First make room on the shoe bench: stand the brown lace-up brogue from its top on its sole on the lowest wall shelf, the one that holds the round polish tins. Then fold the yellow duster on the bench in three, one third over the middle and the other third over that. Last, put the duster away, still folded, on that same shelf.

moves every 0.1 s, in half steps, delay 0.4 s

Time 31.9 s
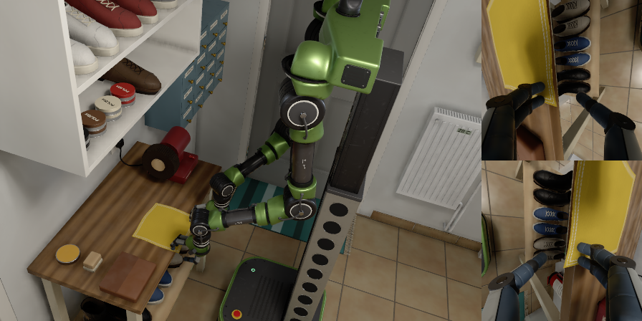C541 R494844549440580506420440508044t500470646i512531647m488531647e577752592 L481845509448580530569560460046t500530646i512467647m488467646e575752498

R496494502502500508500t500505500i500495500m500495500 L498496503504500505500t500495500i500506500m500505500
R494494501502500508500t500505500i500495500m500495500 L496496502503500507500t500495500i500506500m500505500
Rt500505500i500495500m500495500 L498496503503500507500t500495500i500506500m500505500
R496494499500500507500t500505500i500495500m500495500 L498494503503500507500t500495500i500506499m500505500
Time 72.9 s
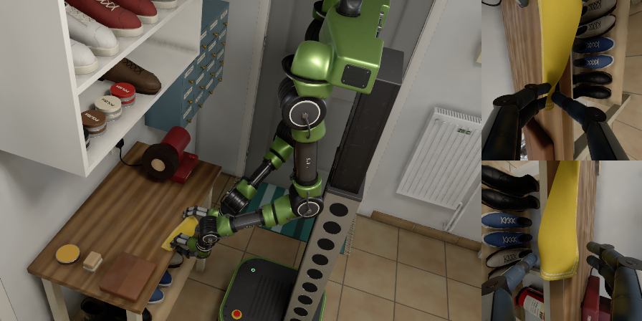C541 R486845547410544508457410505073t500454646i512545647m488545647e578751590 L478842511434564538555577468000t500493641i512476646m488478646e580751499

R504488501t500505500i500495500m500495500
R504488501499500497500t500505500i500495500m500495500
R504488501t500505500i500495500m500495500
R504488501499500497500t500505500i500495500m500495500
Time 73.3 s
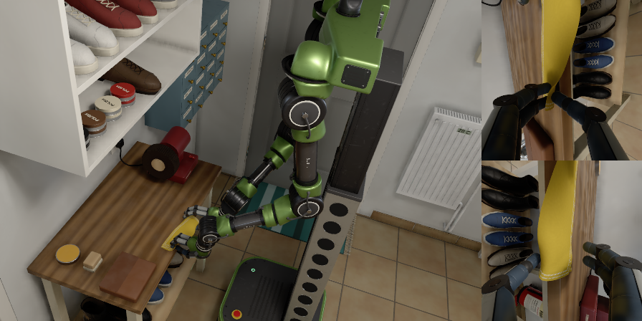C541 R487843547411545508455411505062t500460646i512539647m488539647e579752591 L478842511434564538555577468000t500493641i512476646m488478646e580751499

R504490501t500505500i500495500m500495500
R504490501499500497500t500505500i500494500m500495500
R504488501t500505500i500494500m500495500
R504488501499500497500t500505500i500494500m500495500
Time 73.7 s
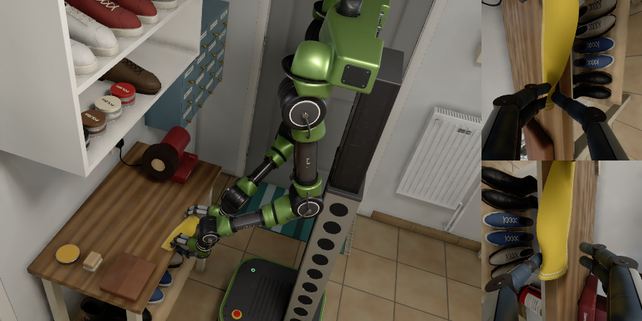C541 R487842547412546508454411505051t500466646i512534647m488533647e580752593 L478842511434564538555577468000t500493641i512476646m488478646e580751499

R504492501t500505500i500494500m500495500
R506498499499500497500t500505500i500494500m500495500
R506502499t500505500i500494500m500495500
R506502499499500497500t500505500i500494500m500495500
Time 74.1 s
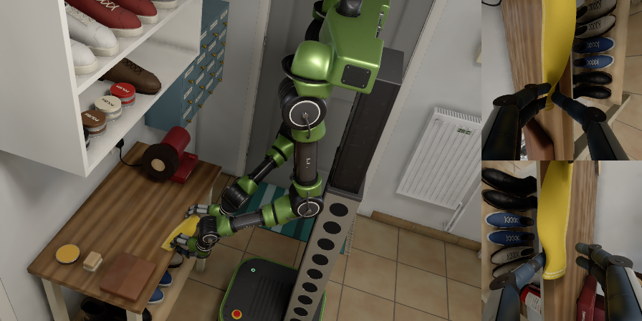C541 R488840547412548508453412505039t500471646i512528647m488528647e581752594 L478842511434564538555577468000t500493641i512476646m488478646e580751499

R504502501t500505500i500494500m500495500
R504502501499500497500t500505500i500494500m500495500
R506504502t500505500i500494500m500495500
R507504500499500497500t500506500i500494500m500495500
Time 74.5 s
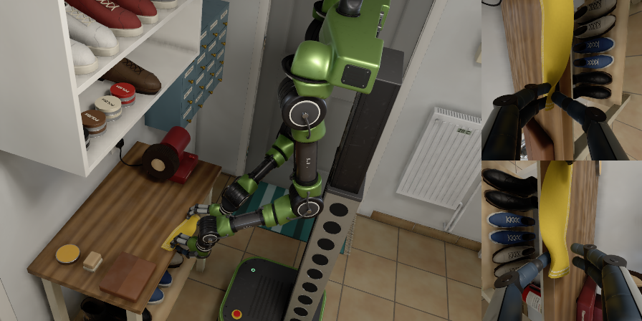C541 R488840547413549508451413505027t500477646i512521647m488522647e582752594 L478842511434564538555577468000t500493641i512476646m488478646e580751499

R507504500t500506500i500494500m500495500
R506504499499500497500t500506500i500494500m500495500
R504504501t500506500i500493499m500495500
R504504501499500497500t500506500i500492499m500495500
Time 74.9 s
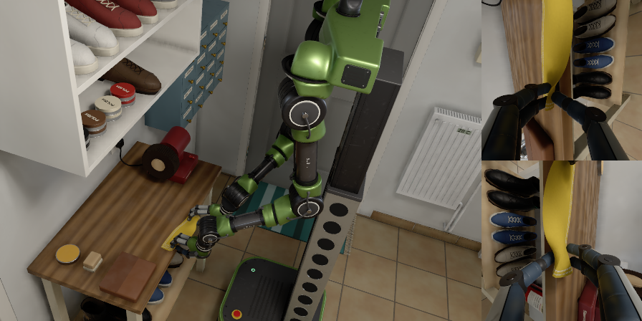C541 R489840547414550508450413505017t500482646i512515647m488517647e582752594 L478842511434564538555577468000t500493641i512476646m488478646e580751499

R504502501501500496500t500507499i500494499m500495500
R504500501t500503499i500497499m500494500
Rm500493499
R502498501i500496498m500492499
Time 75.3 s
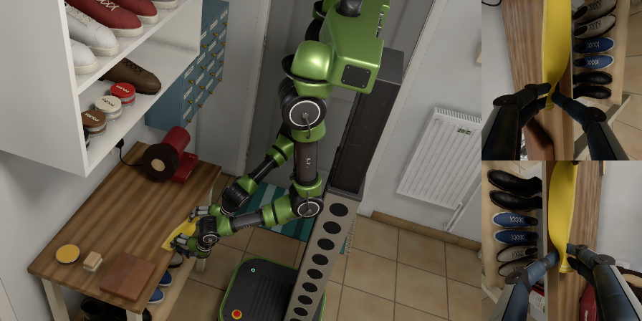C541 R489841547414551508449414505007t500488647i512511648m488512647e582752594 L478842511434564538555577468000t500493641i512476646m488478646e580751499

Rm500492499
Rm500492498
Rt500515493i500488495m500489495
Rt500526487i500480491m500481490
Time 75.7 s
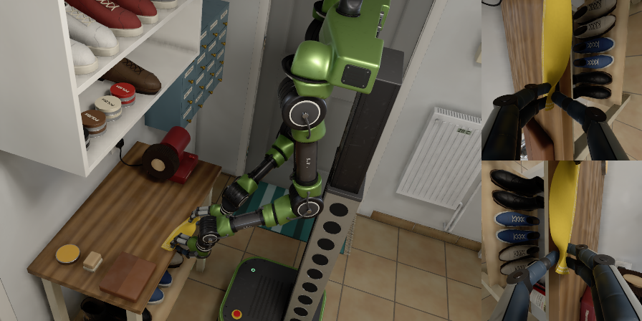C541 R490841547415553508448415505006t500487647i512512648m488508648e582752594 L478842511434564538555577468000t500493641i512476646m488478646e580751499

Rt500533479i500474486m500475485
Rt500531481
Ri500475487
hold
hold
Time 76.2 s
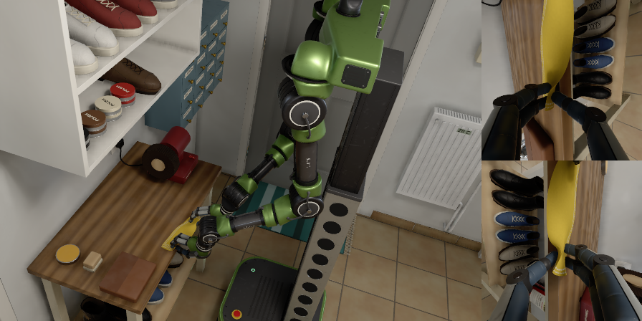C541 R490841547415553508448415505003t500488647i512510647m488507648e582752594 L478842511434564538555577468000t500493641i512476646m488478646e580751499

hold
R503494502e498490499 L502490501e500490500
R503478502e498474499 L502474501e500474500
R503458502e500458500 L502454501e500458500
R502442501e502448501 L503440499e502446501
R503434499e503444502 L503434499e502442501
R503438499e500442500 L503438499e500442500
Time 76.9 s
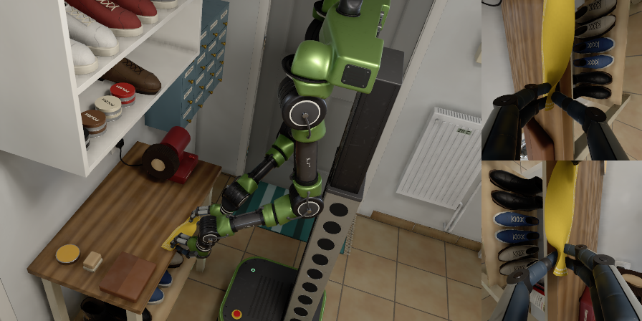C541 R490841547415552508448415505001t500490646i512509647m488507647e582752594 L478842511434564538555577468000t500493641i512476646m488478646e580750499

R503452499e496444495 L500452500e496446499
R502472501 L500470500
hold
hold
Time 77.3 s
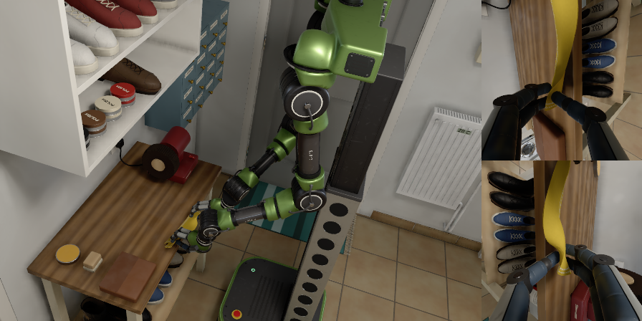C541 R490832547415553508448415505000t500490646i512509647m488507647e582745594 L478833511434564538556577468000t500493641i512476646m488478646e581743499

hold
hold
R501492503 L501492503
R490460515500502500500 L490462515502500504500
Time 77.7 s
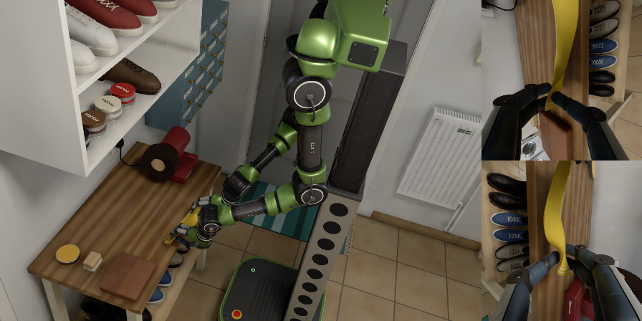C541 R490827547415553508447415505000t500490646i512509647m488507647e582738594 L478828510434564538555577468000t500493641i512476646m488478646e580736499

R479424529499502497500 L479426529504500505500
R469396540 L469398540506502509500
R465384546499502497500 L466384545506502509500
R467380550499502497500 L466380547505502511500t500493496i500508498m500509498
R469378551 L469378551507502512500t500490494i500511497m500511497
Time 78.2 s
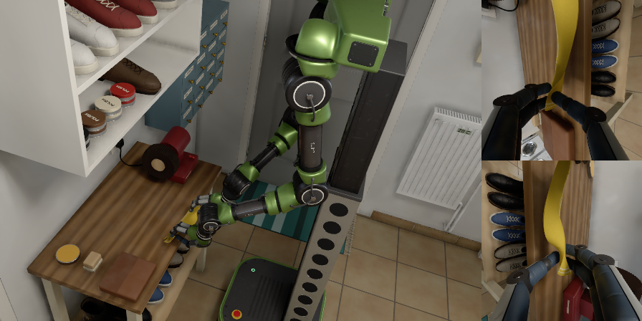C541 R489824548416553508447415505000t500490646i512509647m488507647e582738595 L477825511433563539555577468000t500493641i512476646m488478646e581736499

R476378558501504506500 L476378558511504517500t500488492i500513496m500514496
R482376564503504517500 L482376564515504522500t500486490i500515495m500516494
R492376574506506528500 L492376571518504527500t500483488i500518494m500518493
R499376581506506535500 L499374578521506530500t500482487m500519493
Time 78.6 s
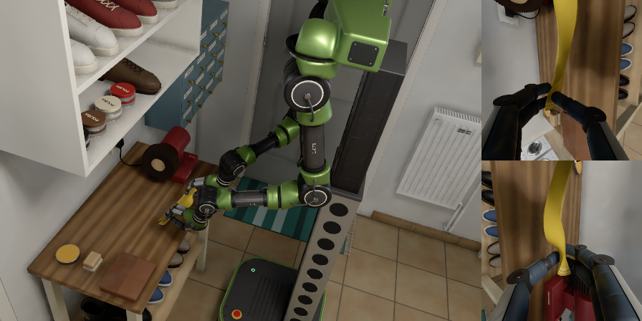C541 R484809554417555508446416506000t500490646i512509647m488507647e587739600 L472810517431560540552580470000t500493641i512476646m488478646e583736497

R506376585505506539500 L507374584521506533500m500518493
R509376588507506540500 L509374585522506536500i500519494
R510376586506506542500 L512376584523506534500t500483488
R512376584507506543500 L513376583525506535500
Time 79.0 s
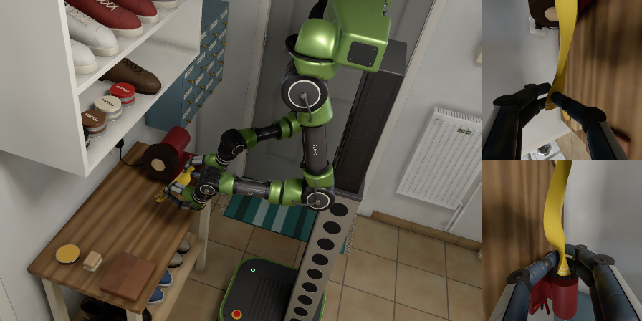C541 R480790564414550510450413506000t500490646i512509647m488507647e593739604 L468791527426550545543586474000t500493640i512476646m488479645e586735494

R514374581507506543500 L515374579525506535500
R518374579509506542500 L518372579525506535500
R521372574509506542500 L521370574525504535500
R523370570509506542500 L525370571526504534500i500519493
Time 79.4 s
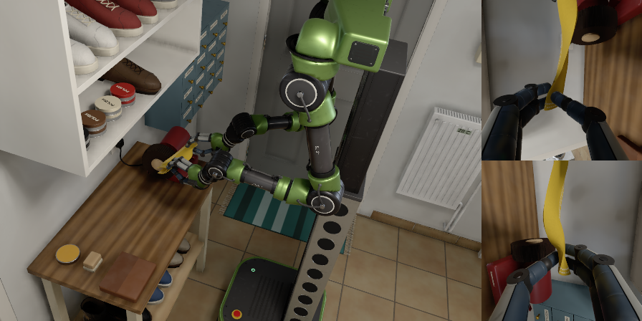C541 R481767579405528514472404505000t500491645i512509647m488507647e604738610 L469768542420528552524596485000t500493640i512476646m488479645e590733487

R524368569509506542500 L524368569526504534500
R522368565509504542500 L524366566524506533500t500485490i500517494m500516494
R518368560508504539500 L518366560522504531500t500486491i500516495m500515495
R513370554506502538500 L514368552521504530500t500491495i500511497m500511497
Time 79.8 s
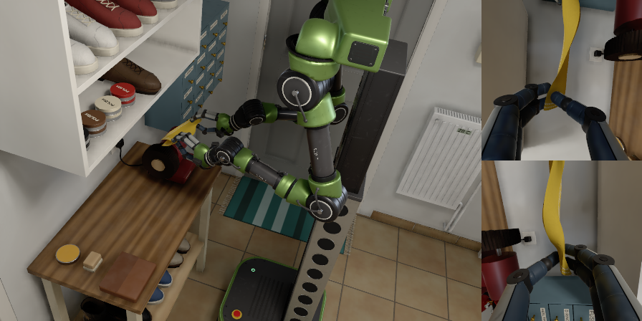C541 R483747591402506517494400501000t500491645i512509647m488507647e615735613 L471748554418506556505600497000t500492640i512476646m488479645e590731479

R506370545507502533500 L507370543520502528500t500496498i500506498m500506498
R501372539508502532500 L504372538518502527500
R499372535506502530500 L500370533520500525500
R496378531506502528500 L497378529518500524500i500507498m500507498
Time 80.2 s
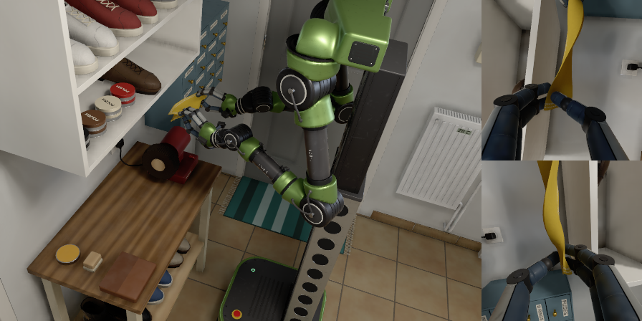C541 R486726601403484519515401497000t500491645i512509647m488507647e624733612 L474726565420485557488599509000t500493640i512476646m488479645e585732474

R499412523503500521500 L497410522512500518500
R500448512
R502478504501500506500
L503494499
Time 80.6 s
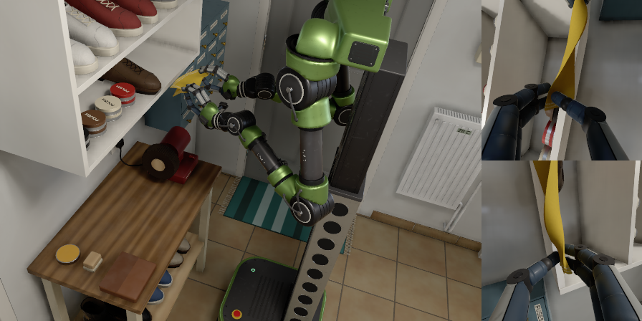C541 R486705608407468519532405494000t500491645i512509647m488507647e625733609 L474705571423468556474595519000t500493641i512476646m488478646e578734476

hold
hold
hold
hold
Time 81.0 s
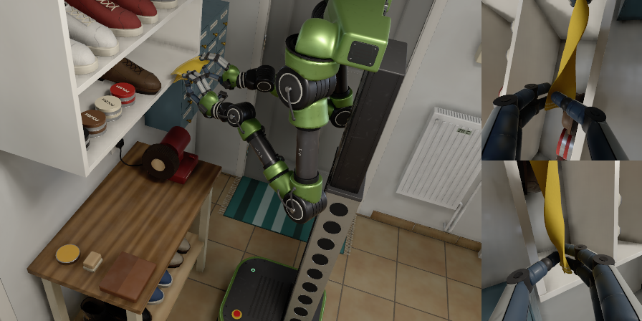C541 R486696610410461519538408493000t500491645i512509647m488507647e623734606 L474697573425461554468592523000t500493641i512476646m488478646e574736479

L501500498
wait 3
R482484512499502497500 L482482512499502497500
R462468528500502493500 L464466526497502493500
R445454540497504486500 L445454540491504489500
R436454549494504480500 L436454549487504484500
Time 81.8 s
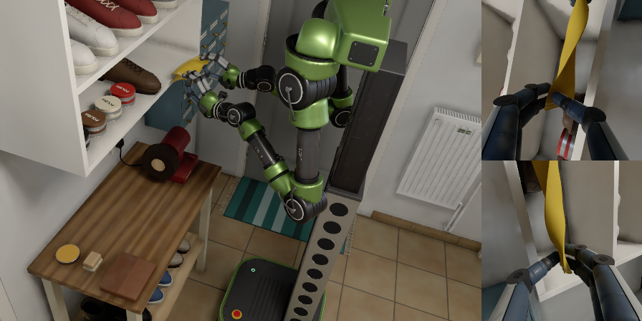C541 R486696610410461519538408493000t500491645i512509647m488507647e623734606 L474697573426461554468592523000t500493641i512476646m488478646e574736479

R432460553491504470500 L432460553480504475500
R432466556491504463500 L432466556476504467500
R430476555490502457500 L430476555473502465500t500494497i500508498m500508498
R430484552489502455500 L430486552471502464500t500492495i500510497m500511497
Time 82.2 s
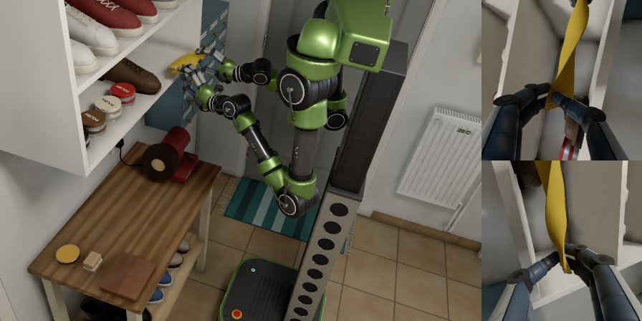C541 R482693613409464520535407492000t500491645i512509647m488507647e615736604 L470693576425463555471593522000t500493641i512476646m488478646e569738486

R429494546489500455500 L429494546473502465500t500489493i500513496m500513496
R426500543490500457500 L428500541473502465500t500487491i500515495m500515495
R428504534491500463500 L428504534477500470500t500488492i500514495m500514495
R430508530492500468500 L430508530479500474500t500487491i500515495
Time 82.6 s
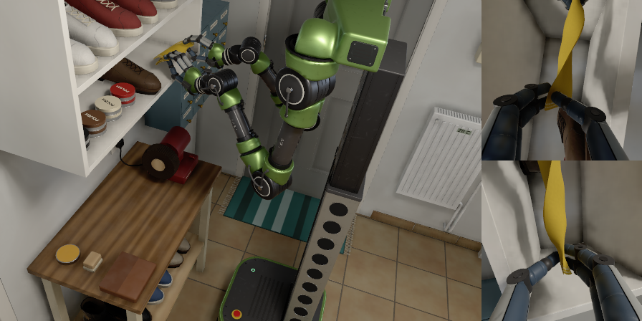C541 R469688623404484523515401497000t500491645i512509647m488507647e590739603 L457688586422484560488599510000t500493641i512476646m488478646e551739505

R432510523493500471500 L431510524482500476500t500488492i500514496
R438512521493500474500 L438512521484500477500t500493496i500509497m500509497
R458516513494500477500 L458516513483500479500t500496498i500506498m500506498
R482522505494500480500 L482522505484500480500
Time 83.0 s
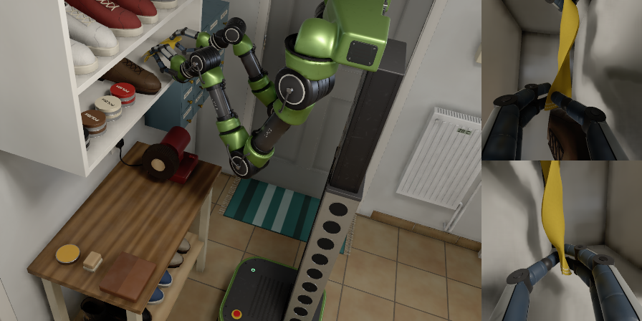C541 R457688630403507523493400502000t500491645i512509647m488507647e565735607 L445689593422507562506600495000t500493641i512477646m488479646e532733520

R507520497 L506518499m500507498
R522512493 L522512493496500495500
R528504490500500500500 L528504490502500501500
R528500490 L529500488504500505500
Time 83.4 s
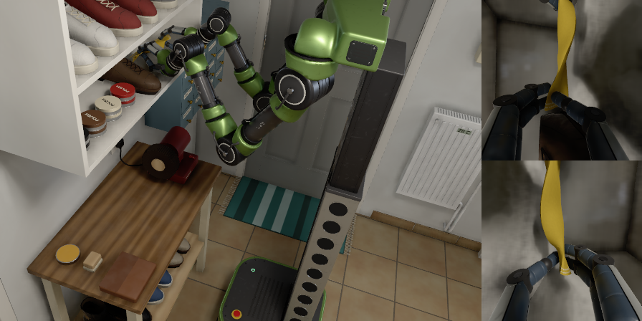C541 R447691633405522523479402506000t500491645i512509646m488507647e551729611 L435692596423522560518597486000t500493641i512476646m488478646e521726528

R520500492 L520498492
L511498495
R504500498
hold
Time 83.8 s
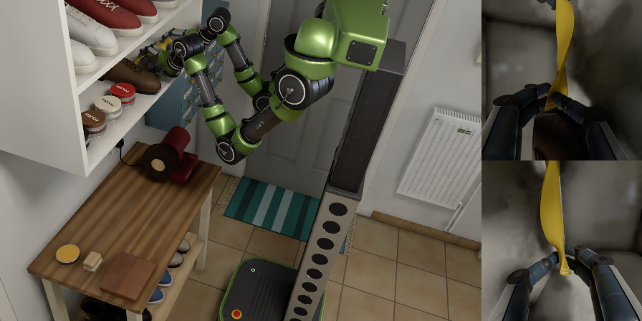C541 R450693632406525523475403507000t500491645i512509646m488507647e550729611 L438694595424527560521596484000t500493641i512476646m488478646e521726528

hold
L504498498
R503498499t500526485i500479490m500478488
R504496501501500503500t500513493i500490495m500490494
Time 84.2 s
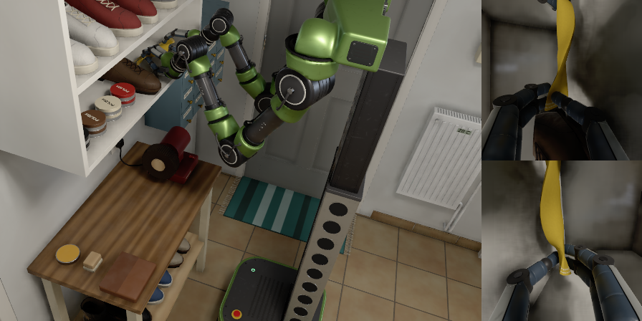C541 R451693632406525523476403507000t500491645i512509646m488507647e552730610 L439694594424525560520597485000t500493641i512476646m488478646e523727527

R507494507502502504500t500497499i500503499m500504498
R512494518501506506500t500491500i500508500m500509499
R517494528501510506500t500490501i500509500m500509499
R519498537501512506500t500489501m500508500
R517500533502510504500t500491501i500503500m500503500
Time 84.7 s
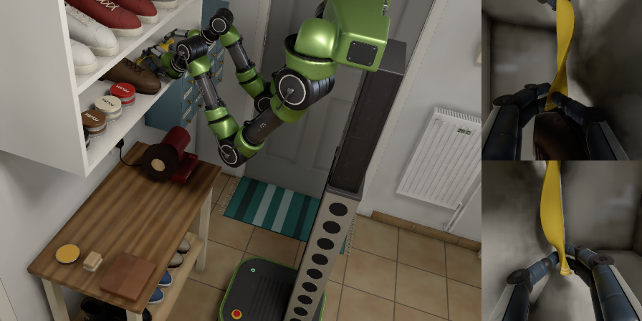C541 R451693632406525523475403507000t500491645i512509647m488508648e552730610 L440694594424525560520597485000t500493641i512476646m488478646e523727527

R512504525t500492500
Rt500493501i500499500
R504506508502502501500
hold
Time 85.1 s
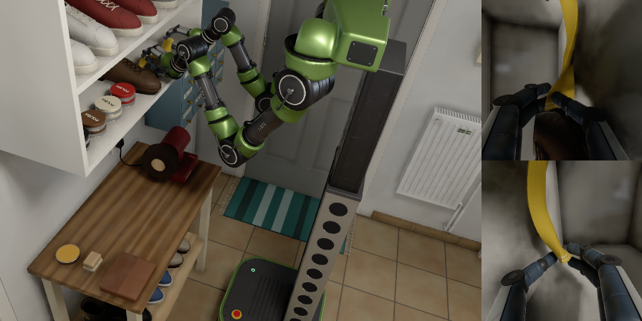C541 R453692635406523526478403507015t500484645i512517646m488517646e553731611 L440694594424525560520597485000t500493641i512476646m488478646e523727527

hold
L502496501t500496498
L501494498501498503500t500503500i500507499m500507498
Rt500496500 L502494487501496503500t500515503i500507500m500506500
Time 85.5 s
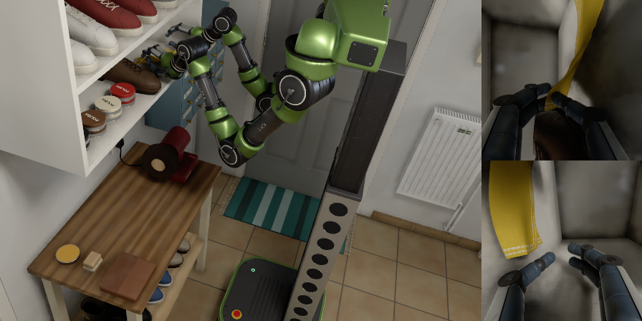C541 R454692637407522529479403508019t500481645i512517646m488518646e553731612 L440694594424525560520597485000t500493641i512476646m488478646e523727527

L502496475502492504500t500524505i500507501m500505501
L503496466502490504500t500523504
Rt500496501 L503496466502488504500t500514502
L503502473t500509501
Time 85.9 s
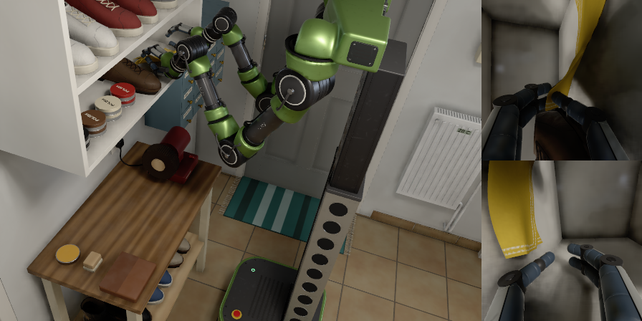C541 R454692638407523530479403508019t500481646i512517646m488517646e553731611 L439693594424525560519597485000t500493641i512476646m488478646e523727527

Rt500497501 L502504482502494501500
L501506491t500507501
R501506503
R501506503
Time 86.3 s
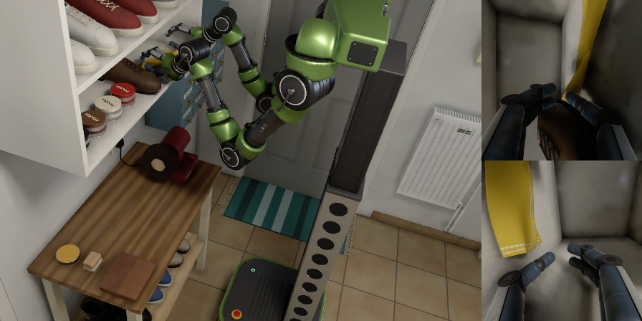C541 R454691638407522530479403508019t500481645i512517646m488517646e553731611 L439692590421522557518598487015t500515645i512483647m488483647e524728525

Rt500498500 Lt500506500
R510502499502500504500 L509504497501500503500t500506500
R524498492503500509500 L523498491504500508500
R540492483506500516500 L539494488507502514500
R554486476509498523500 L554488483515502522500t500506501
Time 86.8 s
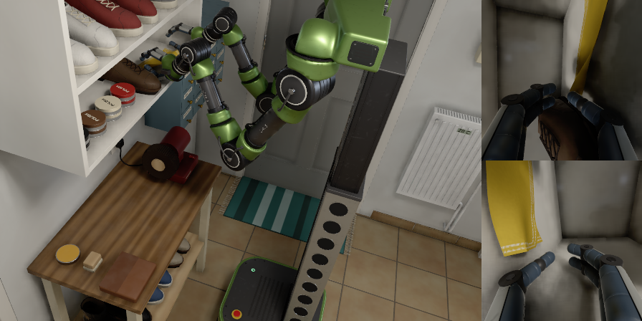C541 R455692638407522530479403508019t500481646i512517646m488517646e553731611 L439692588419522554518598489017t500517646i512483647m488483647e524729525

R563480470512498532500 L564482480519502529500
R569474469514500540500t500498500 L568478477523500534500
R559476472514500538500t500501500 L556478480521500530500t500502500
R538482482 L538484486515500522500t500497500
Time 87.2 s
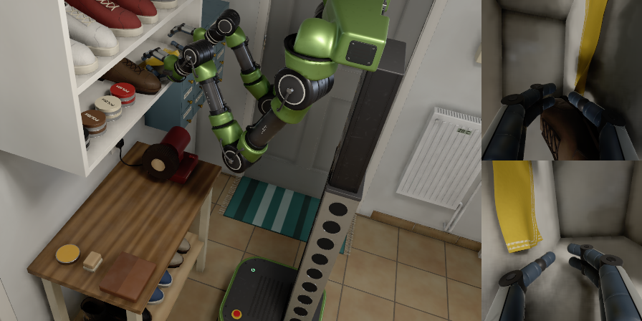C541 R457691637406518530483402506019t500481646i512517646m488517646e556732611 L442691587418517555515598491019t500519645i512483647m488483647e527730524

Rt500502499 Lt500495500
R504496498501500506500
hold
Rt500501500
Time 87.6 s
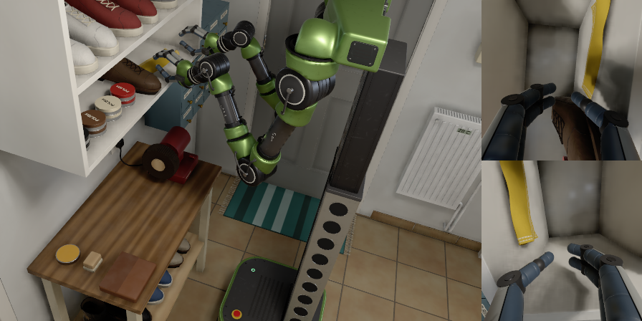C541 R467687632405498530502400500020t500480646i512517646m488517646e572737606 L452687584417498556499600501023t500523646i512483647m488483647e539736515

hold
R507498497
hold
L506500499
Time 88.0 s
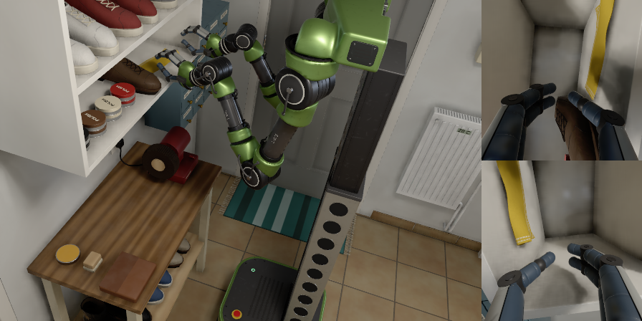C541 R468687632405495530505400499019t500481645i512517646m488517646e577738606 L452687583417495556496600503018t500518646i512483647m488483647e542737513

R504500498 L506500499
hold
R505498496 L505498496
hold
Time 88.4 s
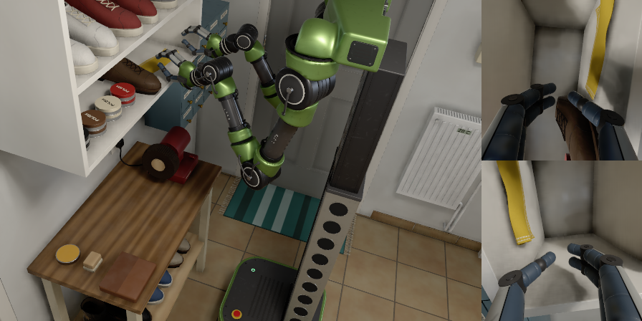C541 R468686632405494530506400499018t500482645i512517646m488517646e577738605 L453687583417494556495600503018t500518646i512483647m488483647e542737513

hold
hold
R517498485505500515500t500497500i500503500m500502500 L517498485508500513500t500501500i500499500m500499500
R534500470510500528500t500489500i500511500m500510500 L533500472517500525500t500509500i500491500m500490500
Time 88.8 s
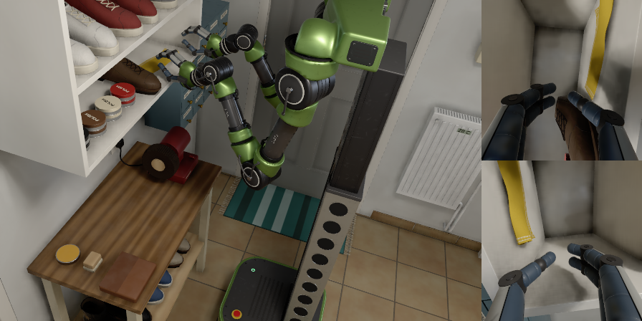C541 R468687632405494530505400499018t500482645i512517646m488517646e577738605 L453687583417494556495600503018t500518646i512483647m488483647e542737512

R551506455514500540500t500487500i500513500m500513500 L551506455525500535500t500513500i500486500m500486500
R563512444516500544500t500489500 L563510444527500539500i500488500
R568526440515500543500i500506500 L568526440525500538500
R568544440512500539500 L568544440521500533500
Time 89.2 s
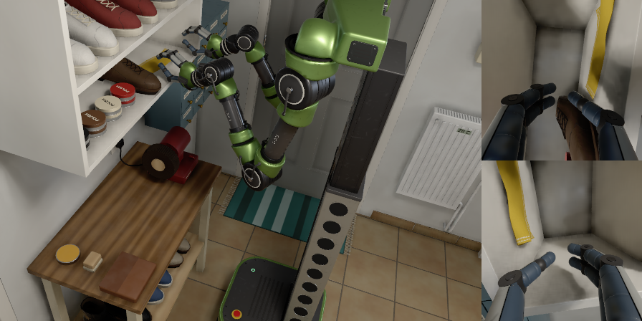C541 R469686631405491530509400498020t500481645i512518646m488518646e578738605 L454687582417491556493600505019t500519646i512483647m488483647e543737512

R565564445508498527500 L564564446516500523500
R562580450 L562580452
R556590458502498501500 L557590461502500501500
R552598465497498493500 L553596468496500495500
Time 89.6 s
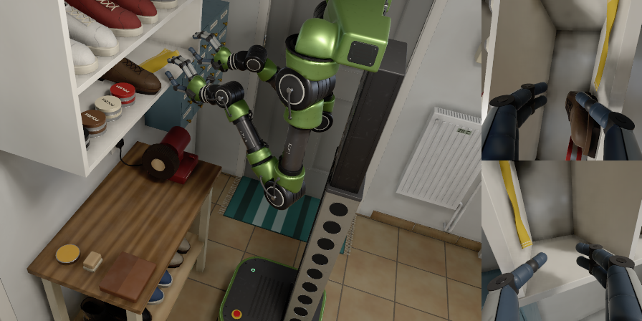C541 R479688623410468530531405490044t500469645i512530646m488530646e602738603 L463688574421468553473595518044t500531646i512470647m488470647e561739495

R545602472495500485500 L544602474491500489500
R537600476495500482500 L537600476490500486500
R524574485 L524574485492500487500
L513542492
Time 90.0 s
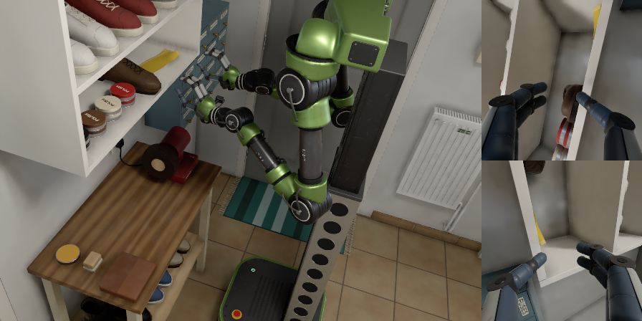C541 R487698616413460528538408488045t500468645i512530646m488531646e623733606 L472699567424460551467592523045t500531646i512470647m488469647e578735478

R506516499
L500506500
hold
hold
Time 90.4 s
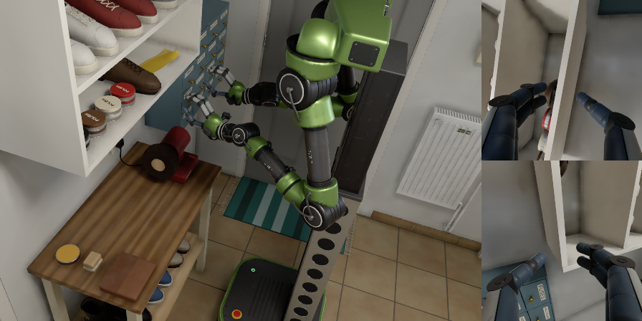C541 R494714612410467529531405490045t500468645i512530646m488531646e632729612 L478714564422467553473594518045t500531646i512470647m488469647e585730469

hold
R500500500
R497500501 L499500502
R494500501 L496500502
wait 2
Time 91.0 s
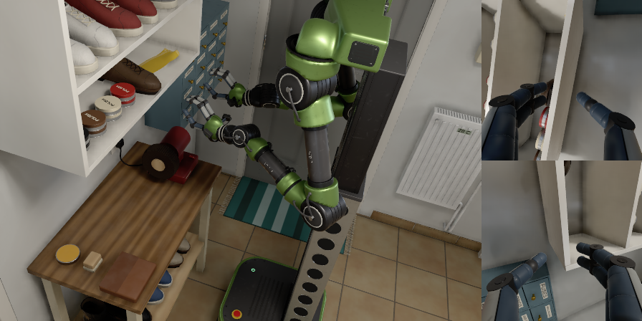C541 R494716612410469529530405491045t500468645i512530646m488531646e633729612 L478716563421469553474595518045t500531646i512470647m488469647e585730469

hold
hold
hold
hold
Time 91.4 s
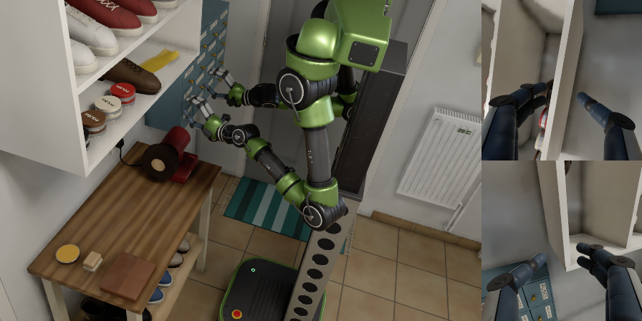C541 R493716612410469529530405491045t500468645i512530646m488531646e633729612 L478716564421469553474595518045t500531646i512470647m488469647e585730469

hold
hold
hold
hold
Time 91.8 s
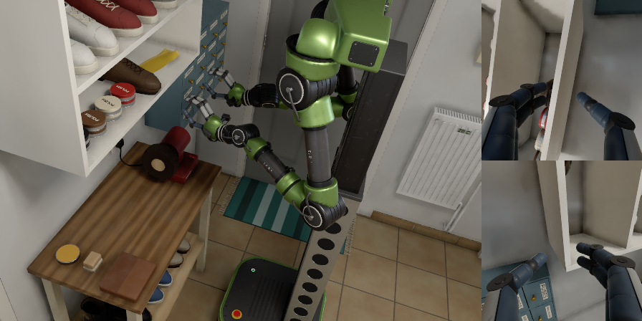C541 R493716612410469529530405491045t500468645i512530646m488531646e632729612 L478716564421469553474595518045t500531646i512470647m488469647e585730469

hold
hold
hold
